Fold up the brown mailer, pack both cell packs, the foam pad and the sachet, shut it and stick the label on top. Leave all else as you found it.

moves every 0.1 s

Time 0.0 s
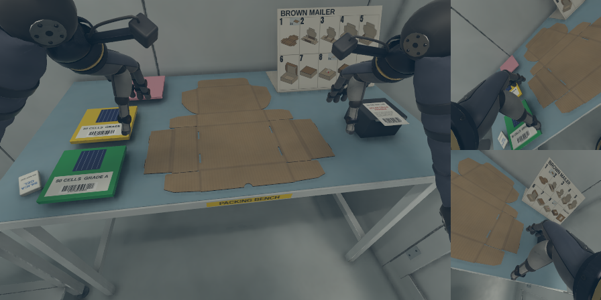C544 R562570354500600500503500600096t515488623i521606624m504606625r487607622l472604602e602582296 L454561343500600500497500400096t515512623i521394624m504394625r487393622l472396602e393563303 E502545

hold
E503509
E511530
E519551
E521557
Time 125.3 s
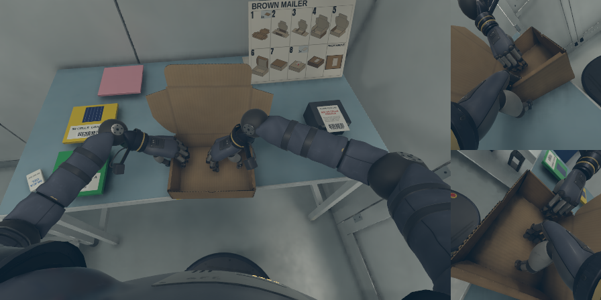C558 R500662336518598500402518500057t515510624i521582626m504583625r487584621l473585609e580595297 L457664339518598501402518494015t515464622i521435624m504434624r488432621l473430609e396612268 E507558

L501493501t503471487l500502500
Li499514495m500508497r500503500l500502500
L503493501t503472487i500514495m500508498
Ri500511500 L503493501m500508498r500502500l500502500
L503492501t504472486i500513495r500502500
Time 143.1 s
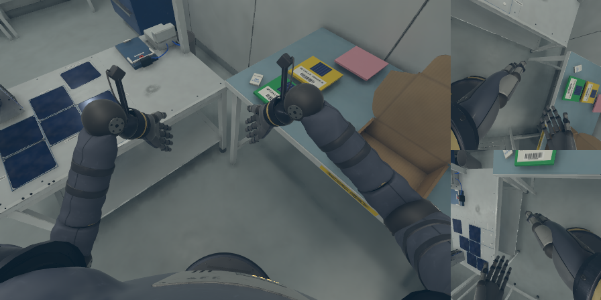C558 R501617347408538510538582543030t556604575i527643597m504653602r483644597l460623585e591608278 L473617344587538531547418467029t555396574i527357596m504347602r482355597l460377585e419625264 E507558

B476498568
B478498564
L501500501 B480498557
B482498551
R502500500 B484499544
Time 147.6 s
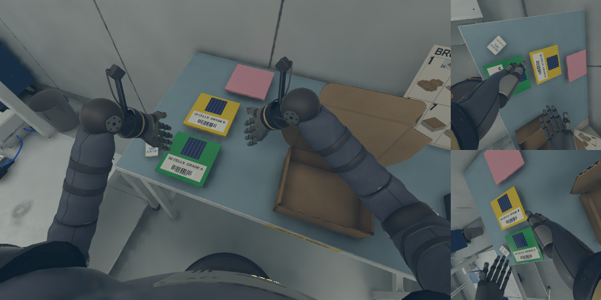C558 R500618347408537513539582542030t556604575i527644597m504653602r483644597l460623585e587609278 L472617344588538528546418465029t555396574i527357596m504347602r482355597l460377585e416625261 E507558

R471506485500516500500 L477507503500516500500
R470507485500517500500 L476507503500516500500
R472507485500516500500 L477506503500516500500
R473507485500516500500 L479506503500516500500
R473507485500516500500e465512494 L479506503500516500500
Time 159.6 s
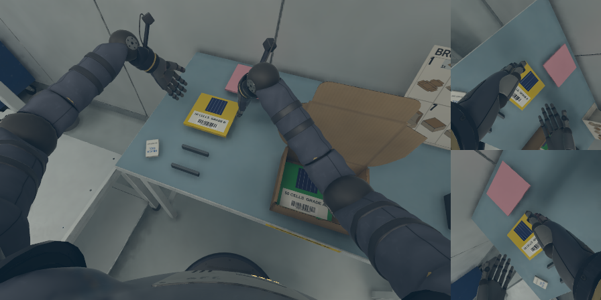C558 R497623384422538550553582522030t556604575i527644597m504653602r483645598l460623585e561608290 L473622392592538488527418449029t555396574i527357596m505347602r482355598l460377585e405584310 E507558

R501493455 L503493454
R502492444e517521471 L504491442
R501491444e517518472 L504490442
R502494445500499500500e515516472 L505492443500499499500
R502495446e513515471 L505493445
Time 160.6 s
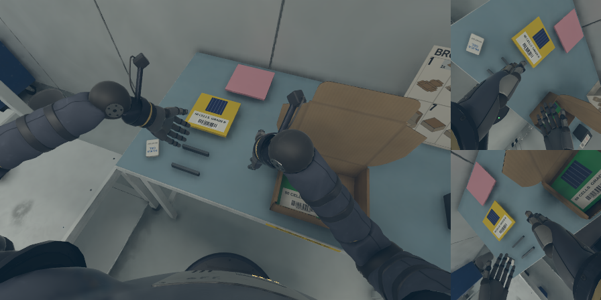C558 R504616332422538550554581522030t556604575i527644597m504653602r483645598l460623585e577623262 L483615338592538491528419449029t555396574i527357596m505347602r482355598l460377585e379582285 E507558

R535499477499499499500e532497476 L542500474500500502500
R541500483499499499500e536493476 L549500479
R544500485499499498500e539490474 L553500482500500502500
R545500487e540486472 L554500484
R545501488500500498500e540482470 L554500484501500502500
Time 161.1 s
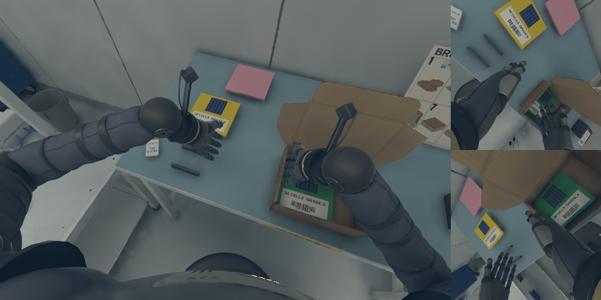C558 R524616323422541548556580522030t556604575i527644597m504653602r483645598l460623585e596618248 L507616329591541491531420449029t555396574i527357596m505347602r482355598l460377585e397595296 E507558

R544501488500500498500e540478467 L553500484
R544501487e539474465 L554500483501500502500
R545500487499499499500e538469463 L554501483e557512517
R545501487499499498500e535465463 L554501483500499502500e558509514
R545501487 L554500484501499502500e561513504
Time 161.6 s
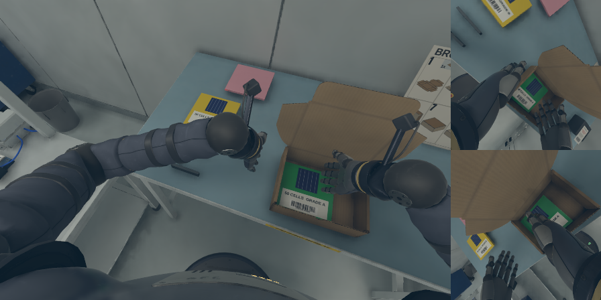C558 R550617316423544547558578522030t556604575i527644597m504653602r483645598l460623585e616604230 L538616319589544492534422448029t555396574i527357596m505347602r482355598l460377585e426603306 E507558

R545501487499500498500 L554500484e563516495
R545500487 L553501483500500501500e560510493
R543501488500500498500e512465463 L552502483500499502500e555500497
R538505489500500498500 L546505485501499502500e545489504
R532511490 L538510488e533483509
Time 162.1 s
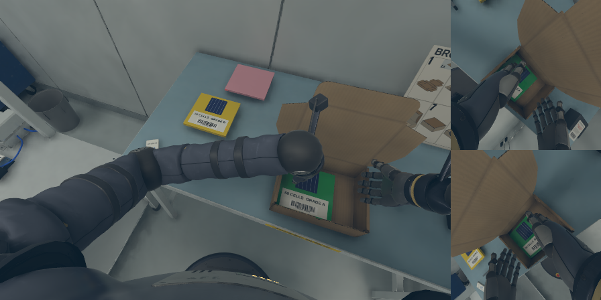C558 R572618310424546546560577521030t556604575i527644597m504653602r483645598l460623585e625584210 L565618311588547493537423447029t555396574i527357596m505347602r482355598l460377585e456605305 E507558

R519522495500500499500 L521521494500500501500e515492504
R506532499 L506532498500500501500e501504496
R499536501499500498500 L499537501e494511491
R498536500 L499536501e494511491
R499533499 L500531500500500501500
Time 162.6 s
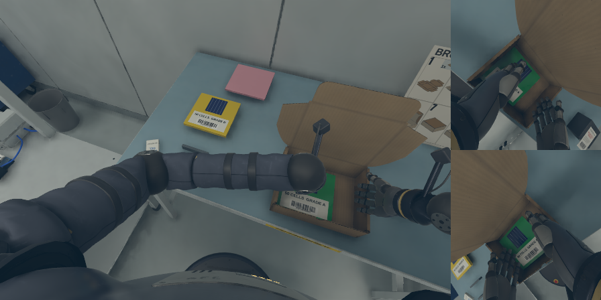C558 R575636309425548546562576521030t556604575i527644597m504653602r483645598l460623585e622588205 L569635310588548493537424447029t555396574i527357596m505347602r482355598l460377585e459605303 E507558

R500528499 L500526499
R500521500 L500518499
R500517500 L499512500
R500515500 L499509500
R501514499 L500508500
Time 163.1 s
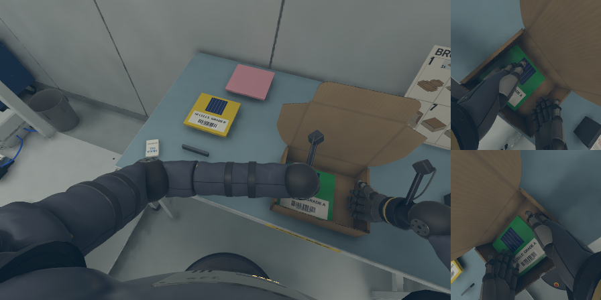C558 R575646309425548546562576521030t556604575i527644597m504653602r483645598l460623585e618593205 L569643310587548493538424447029t555396574i527357596m505347602r483355597l460377585e458609300 E507558

R501508499 L500505500
Rm500501499r499500500
Rr497500499
Rr496500499 Lr497499499
Rr496501498 L501504501
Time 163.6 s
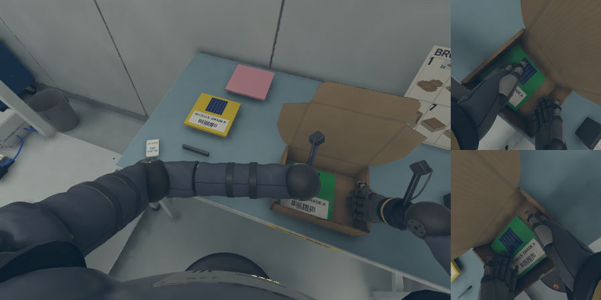C557 R575646309426550546563575521029t556604575i527644597m505652604r485644598l460623585e618594205 L569643310587549493539425447029t555396574i527357596m505347602r484356599l460377585e459609301 E507558

Rm498503497r495501498 L503505501m499499500r496498498
Rr495501499 L506506500
Rr495502498 L508506500
Rm498502497r494501498 L510506500m499499499r495498497e505500499
Rm498502497r494502498 L511506500m499500500e505500499
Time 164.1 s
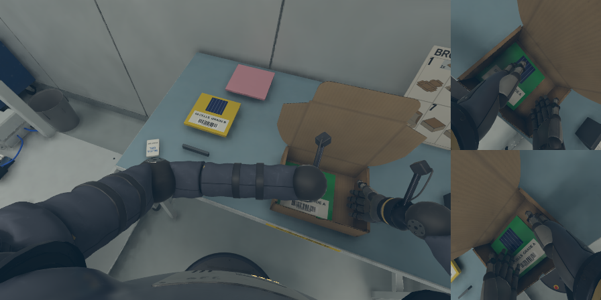C557 R575646309426550546563574521030t556604575i527644597m505654601r484644598l460623585e618594206 L572643310586551494540426446030t555396574i527357596m504345600r483350592l460377585e462608301 E507558

L511505500m499501501r495501501e505501497
Rm499501498r494502498 L511505499r495504504e504502496
Rr494501498 L512505498m499501501
R502505500m499500500r494500499 L513505498m499500500r496507509
Rr493500499 L513505498m499500500r496510513
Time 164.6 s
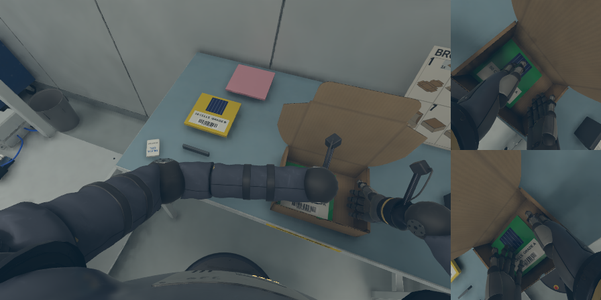C557 R576646309427550546564574521030t556604575i527644597m504654602r483644598l460623585e618594206 L577643309585552494541427446030t555396574i527357596m504345600r482348587l460377585e467607300 E507558

Rr493502497 L509505498m500501500r496511514
Lr496512514
Rr493503496 Lm500502502r496512513
Rm500501499 Lm500501501r496512513
Rr493503495 L503504500m500500501r495509509
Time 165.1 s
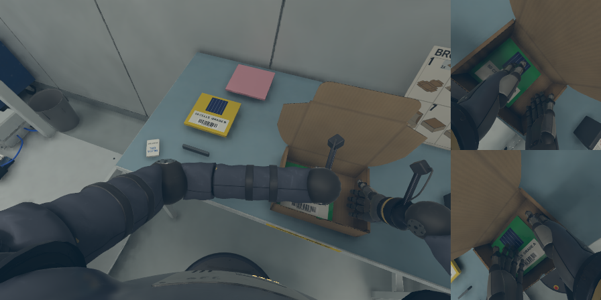C557 R576646309427550546564574521030t556604575i527644597m504654601r483644599l460623585e618594206 L578643309585552494541426446029t555396574i527357596m504347602r483357599l460377585e469607299 E507558

L501498499499500498500m500500501r495509508
L498493499500501500500
L495494497502507503500m500501500r499498499
Rm501500499r493503496 L492501495504512507500m500500499r503492494
Rr492504495 L491506494505515509500r503493493e495490512
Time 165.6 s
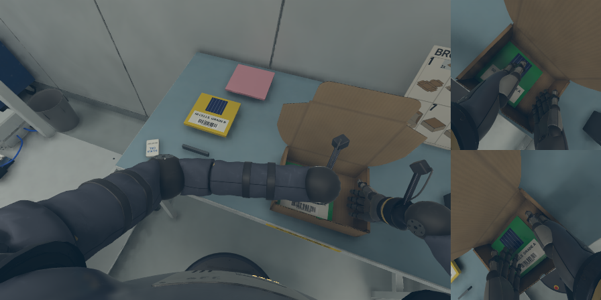C558 R575646309427550546564574521030t556604575i527644597m504653602r483644598l460623585e618594205 L574643306580558487539432438029t555396574i527357596m504347602r480357600l460377585e467605301 E507558

Rr492503496 L491507494506516509500r503496496e495489513
Rm500501498r492503495 L490508493506516509500r501498497e496490511
Rm501502498r492503495 L490508492506516509500
L491508493506516509500
Rm501503497r492502496 L492509492506516509500r500498497e500502499
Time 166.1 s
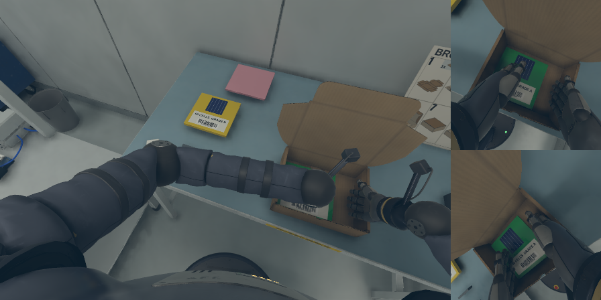C558 R575646309426550546563574521030t556604575i527644597m504653602r483644598l460623585e618594205 L568647302564572473528446421029t555396574i527357596m504347602r482357600l460377585e465601306 E507558

L493509493506514509500e500504497
Rr492502497 L493509494504512507500
L496510497503507504500
Rm500500501 L499511499r500497497
L501510500
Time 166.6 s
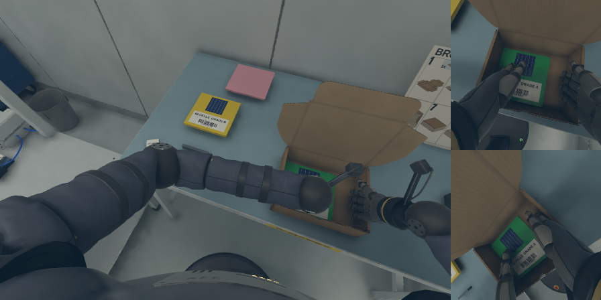C558 R575646309427550546564574521031t556604575i527644597m505655601r482644598l460623585e618594205 L565652299553579469521453414029t555396574i527357596m504347602r483356599l460377585e465602306 E507558

Rm500499501 L503508500e501507492
Rr492503496 L506507500r499500499e503509490
L508506499m500501501r498502501e505508490
Rr492504495 L510505499m500501502r499501500e506505493
Rr492504494 L511504498r500503503
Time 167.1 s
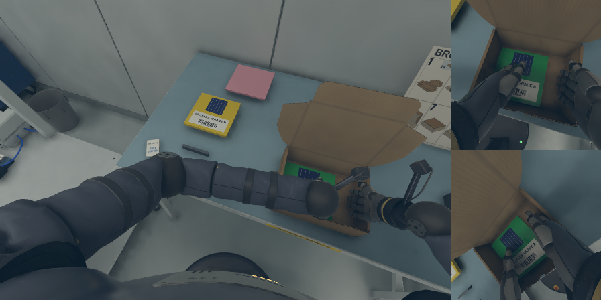C557 R576646309426550546564574521030t556604575i527644597m505653602r482644599l460623585e618594205 L568653298552580471522455414030t555396574i527357596m504345600r482352593l460377585e468604302 E507558

L512503497r500502502
Rr492505493 L512503497
L511503497r500503504
Rm499500500 L511503497r500504505
L508503498r500504506
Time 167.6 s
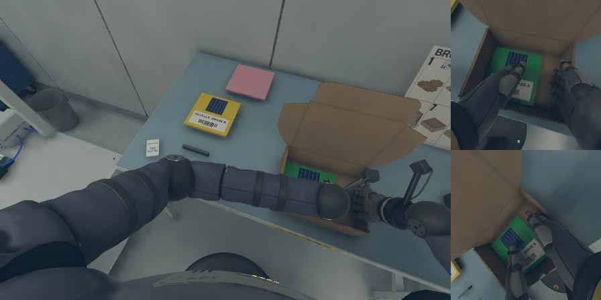C558 R575646309426550546563574521030t556604575i527644597m504653602r482644599l460623585e618594205 L572653297552580471522455414031t555396574i527357596m504344599r482352593l460377585e473604300 E507558

Rr492506491 Lm500503504
Lm500504504r500505506
Lm500503504r501507508
R502504499r492506491 L503501499r501507509
R501498499r492505492 L503492499m500504504r501508509
R501490499 L502481499497500498500m500504504
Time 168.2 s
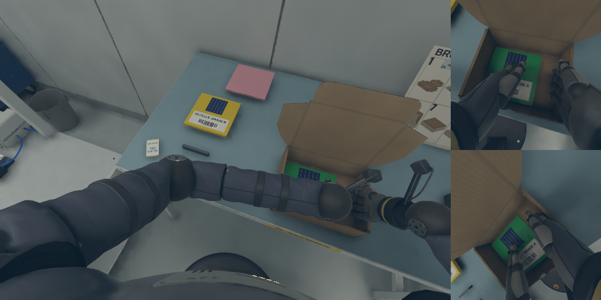C558 R575645309426549546563575521030t556604575i527644597m504653602r480647595l460623585e618594205 L573652297552580470522454414029t555396574i527357596m504347604r483357600l460377585e473604300 E507558

R499482500r495504494 L498475502496496496500m500501500r500502501
R497477499m501500500r498501498 L493474504495491494500m500498497r499496496e489499506
R496471497r500499501 L490476506494487492500r499495495
R496466495r506498504e509484498 L490476507494485491500m500498498e485500507
R497464493r507499502e510482498 L490477508494485491500e485496510
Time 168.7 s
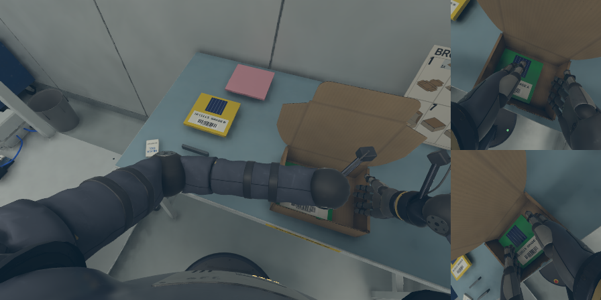C558 R574634308426548546562576520030t556604575i527644597m505653602r475647594l460623585e621589205 L570640299564572473529445421029t555396574i527357596m504347602r482356599l460377585e467604303 E507558

R498465492r506500500 L491477508494485491500e486497508
R507474488501500502500r503499501 L490478508493485491500e486496509
R516484483502500504500r501498502 L490478507493485491500e487496508
R524492479502499506500 L489477507494485491500e488504500
R528497478502499507500e473505462 L485479506494485491500e486514490
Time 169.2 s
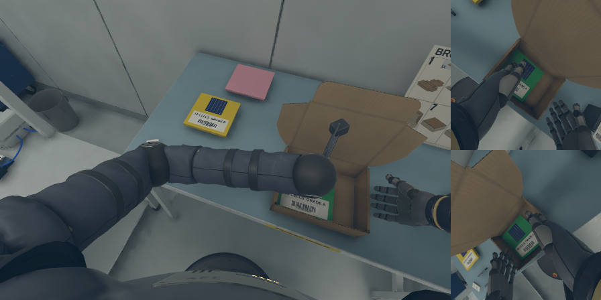C558 R579620300423544546558578522030t556604575i527644597m505653602r482645597l460623585e619582194 L565625304582556488539430440029t555396574i527357596m504347602r482355598l460377585e460603306 E507558

R525503481502500506500e468516470 L473485506494490490500e470525482
R517509485502500504500e470521480 L460493507496496489500e451524482
R507518493501500502500e477521491 L454501507497499489500e441517485
R500526498e485517498 L457507506497500490500e444516480
R498529501 L475521503498500494500e464521469
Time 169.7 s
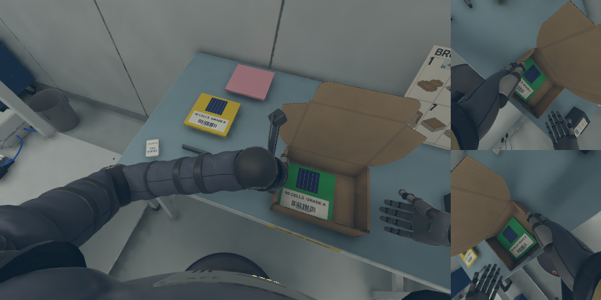C558 R587627294420538547553582524030t556604575i527644597m505653602r482645597l460623585e606591184 L546622307592539492530419450029t555396574i527357596m504347602r482355598l460377585e437613297 E507558

R500528500 L494535500e484520468
R501528500 L503542499
R499527500 L503539499
R495517502 L504524499
R492505503 L506509498
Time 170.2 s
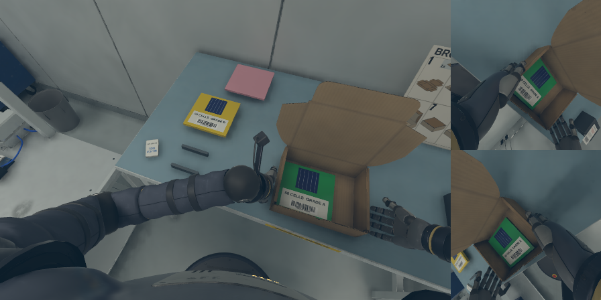C558 R586640294420537547552582524030t556604575i527644597m505653602r482645597l460623585e603595185 L545639307592538492529418450029t555396574i527357596m504347602r482355598l460377585e431620285 E507558

R491500503 L509501497
R491500502 L510500496
R492500502 L509500496
R491500503 L509499496i500501501l500499499
R490500503 L510499496r500501501l500501500
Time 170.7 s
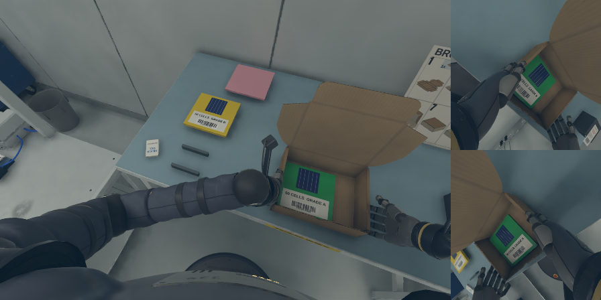C558 R582640296421539548554581523031t556604575i527644596m505655600r482646596l460623585e602597186 L549640306592539492530419450031t555396574i527356595m505345600r482353595l460376584e437621285 E507558

R489500503m499498502 L512499496i500501502m500502503l500501501e509500502
R491500503i500498503 L510499496i500501502r500503503
Ri500497504m499496505 Lm500505506r500504505
Ri500496505m499496505 Li500504505m500506507
Ri500495505l500497504 Li500505506m500506507l500504505
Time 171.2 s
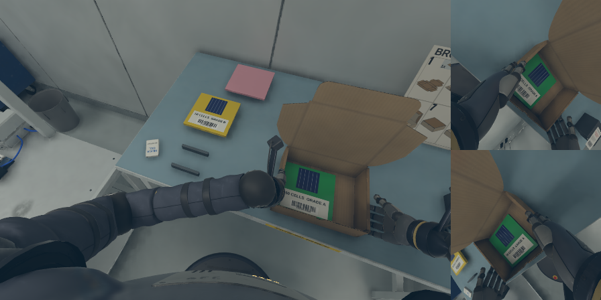C558 R581640297422541548556580522033t556604575i527646594m504656598r482648594l460625582e602598187 L551640306591541494533420449033t555396574i527353593m504343598r482352593l460374582e439620286 E507558

R493499502m499495506r501497505 L508498496i500505506m500506508r500506507
R491499503501499505500i501495506m500494507r501496505l501496505 L511497496498502496500i500506507m500507508r500507507l500504505
R490497504500499506500i501495505m500493508r501495507 L515494496497502497500i500506507m500506507r500507508l501505505
R494492506499499510500i501495506r501493508 L520485498496502500500i500507508
R499486508498499514500i500494507m499492509l500495506 L524475500494502503500m500507508r501506507l501506507
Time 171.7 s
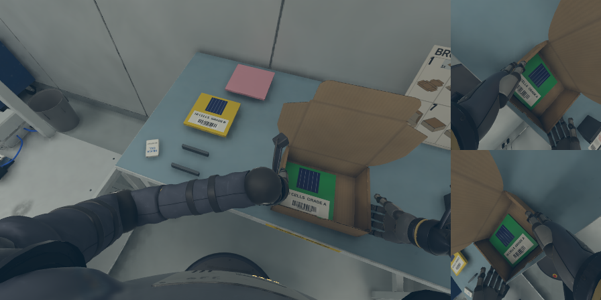C558 R581639297422540547554582520033t556604575i527646593m505657598r483648593l460626582e604598188 L552639306588546493537421451032t555396574i526354593m504344598r482352594l460375582e443619288 E507558

R503484508497499516500i500493508r500492509l500494507 L526470501493502504500i501508509m500508509r501507509e538485519
R503483509497499517500i500494507m499491510r500492509 L527470501492502504500i501509510m500509509r501508509l501507508e537479524
R503484509497499518500i500493508m499491510l500493508 L527472501492502505500i501509510m500509510r501509510e536473526
R501485510497499518500m499490511r500492509 L527473501493502504500i501509510m500510511r501510510l501507508e534470525
R499487509498499516500r500491510l500493508 L525478500494502502500i500509510r501510510e528474518
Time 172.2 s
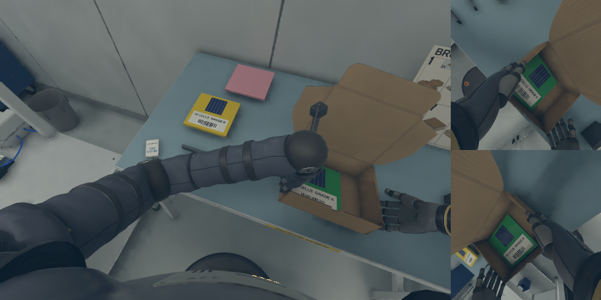C558 R588632300415530544538592511032t556604575i527646593m505656599r482648594l460625582e612594195 L559626310578562488553426458031t555396574i527355595m504345600r482353595l460375583e461607301 E507558

R498488508500499514500i500493508m499489512l500492509 L523484498495501500500i500510510m500510511l501507508e522481511
R497490507501500513500i500492509r500490511 L522487497495501499500m500510511l501508508e519484507
R496490507500500513500i500492509m499488513r501490511 L521488497495501498500i500510510m500510510r501509510l501508509e517485506
R495490507500500514500i500492510m499488513r501489511l501491509 L521488497494501498500r501510510e517485505
R495490507501500513500i500491510m499487513r501489511 L521489497494501497500r501510510e516486503
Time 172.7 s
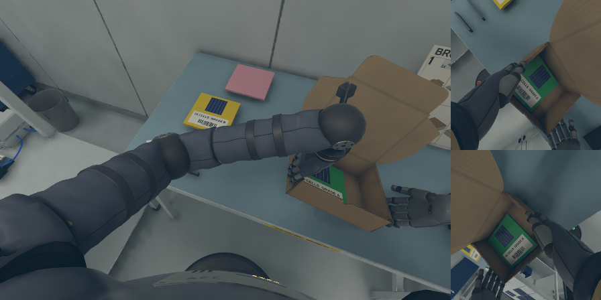C558 R593628302412523542528596505032t556604575i527645595m504655600r482647595l460624584e616593200 L564620313570570485562431462030t555396574i527356596m505346601r483354596l460376584e472595308 E507558

R492491506502500511500m499488512r501489511 L518492495496501495500m500510510r501510510l501508508
Ri501492508m499488512r501489511l501492508
Rm499488512 L512499491r500510510
Ri500491509 Li500509510l500508508
Lr500510511
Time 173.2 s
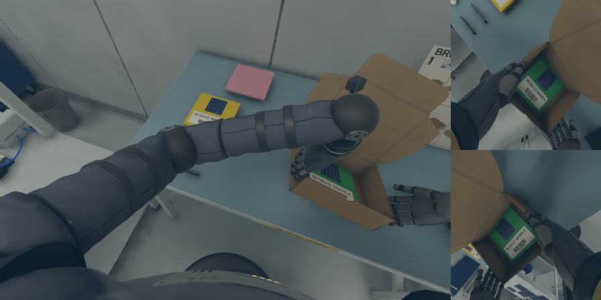C558 R594627303412522542526596504031t556604575i527644596m504654601r482645597l460623585e617593201 L566618313567572483563432463030t555396574i527356596m505346601r483355597l461377585e474591309 E507558

Rr501489511
R484497502504501507500i500491509m499487512 L508504491499500490500i500508508e492509498
R478501498506501503500 L500512488501500485500i500508509m500510510r500509509l500508508e475515501
R473505496508500499500i500491509 L493518485502500482500i500508508e461519502
R471507495509500497500 L489520484502500480500i500508508m500510510l501509509e456521499
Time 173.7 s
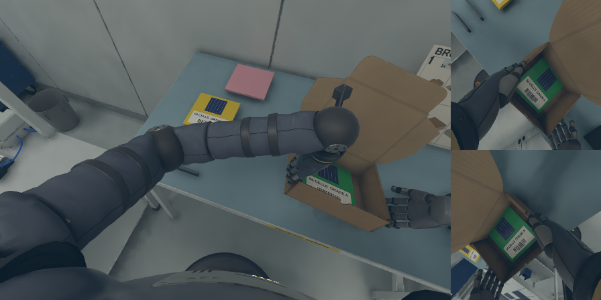C558 R592629302413525542531595507029t556604575i527643597m504653602r483644598l460622586e614593198 L563622312571569486559430460030t555396574i527356597m504347602r482355597l460377585e465594311 E507558

R472509495509500497500 L490521483503501480500i500509508r501509509e458527490
R473511496509500497500l500494506 L493523483503501481500r501509509e461536478
R473511496509500497500l500495505 L495523483502501481500m500508507r501508508l500506506e465540469
R474511497508499498500m500489511r501491509 L497521484502501482500i499507506m500507506r501507507e467538465
R475509498507499499500l501496505 L500517486502502483500i499506505m500506506l500505505e474531466
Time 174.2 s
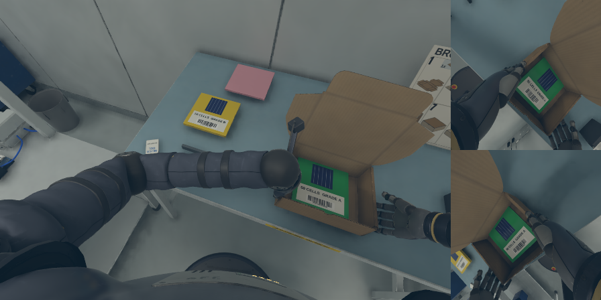C558 R585637298420539546551584517029t556604575i527643597m504652603r482644598l460621587e607596190 L553635308585552492542423453027t555396574i527359600m504349604r482357600l460379588e446609302 E507558

R478506500506499501500l501496504 L503512488501502486500i499505504e482523472
R481504500505499503500m500489511r501492509 L505507490500502488500i500504503m500505505e488517477
R484503500505498505500i500493508l501496504 L506504491499502489500i500503502r501506506l501504504e490514480
R489503499504498505500i500493507m500490510r501492508 L503502493499502490500i500502501m500505505r501506505e489513480
R497501498r502488511 L497499496i500501499l501504503e487512480
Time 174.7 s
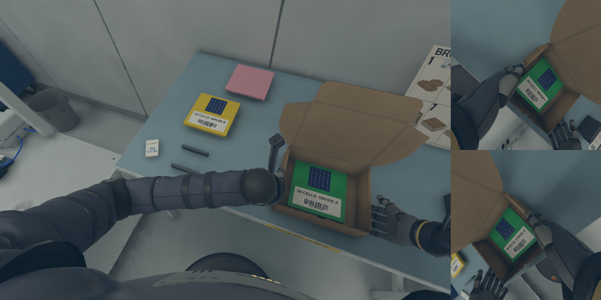C558 R582640296423543547557579521029t556604575i527642598m504652604r482644599l460621587e603597187 L550640306590543494534421449027t555396574i527359600m504349604r483357600l460379588e437617291 E507558

R504499497l501497503 L492498499i500500498m500504504r500505504l501503503e486511480
R510499497i500496504m500491508r501492507l501498502 L488498502i500499497r500503503l500502502e485508484
R510499497502499504500i500497503m500496503r501496504l500503496 L489499503i500497497m500502502l500501501
R506499498i500505495m501499500r501499501l499505495 L493499502i500499500m500498498r500499499l500497497
Ri500507493m500506494r500506494 Li500499500m500495495r500495496l499495495
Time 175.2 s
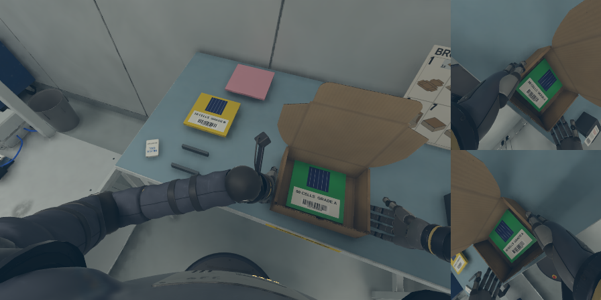C558 R586640295421538547553581524022t556604575i527637604m504643612r484635608l461621587e603595185 L545639307592538492529419450027t555396574i527357597m504352607r483361603l461382590e432620286 E507558

R501500500m500509492r499507493 Lm500495495r500495495
Ri500503497m500507493r499507492
Rm500504496r499505495 Lr500498497
Rm500502498l500500499 Lr500497497
R499499499 L499499499
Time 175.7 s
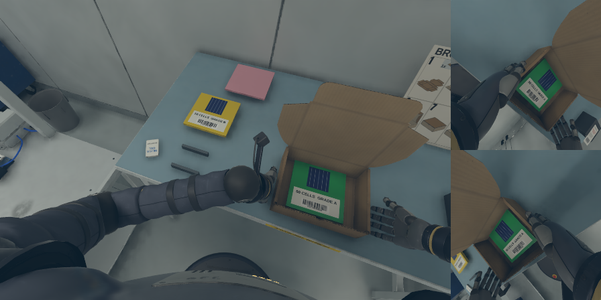C558 R586640294420537548553582524030t556604575i527644597m504653602r482645598l460623585e603595185 L545639307592538492529418450029t555396574i527356597m504347602r483356600l460377586e431620286 E507558

Rl500500499 Lr499498497
Lr499498498
Lr500500499
Rl500500501 Lr500501501
L500500501
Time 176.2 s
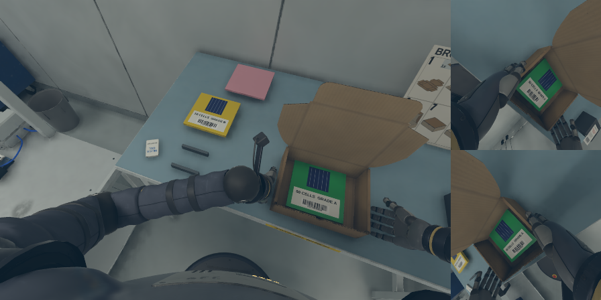C558 R586640294420538547553582524030t556604575i527644597m504654602r482645598l460623585e603595185 L545639307592538492529418450029t555396574i527356597m504347602r482355597l460377586e431620285 E507558

R499500502 L499500502 B499500498
R498500506500499500500 L498500504500499500500 B497500494
R498499508 L498500506 B495500490
R499499510500499500500 L497499508500498500500 B493500486
R498500513500499500500 L496499511 B491500482
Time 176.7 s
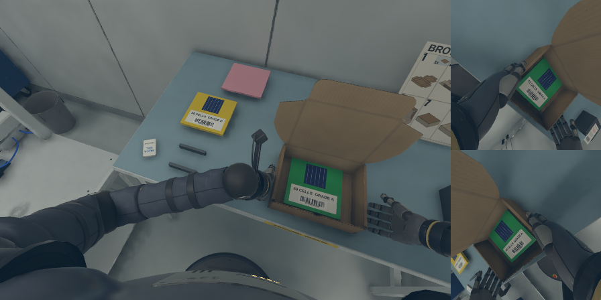C558 R585640297420538546552582524030t556604575i527644597m504654602r482645598l460623585e605596188 L544639310592538493530418450029t555396574i527356597m504347602r482355598l460377586e431619286 E507558

R496500516500498500500 L495500513500498500500 B490500480
R494500518500497500500 L493500514500497500500 B490500479
R492500520500497500500 L491500514500496500500 B490500479
R491499521500497500500 L490500515500496500500 B490500479
R491499520500496500500 L490500513500497500500e491496503 B491500481
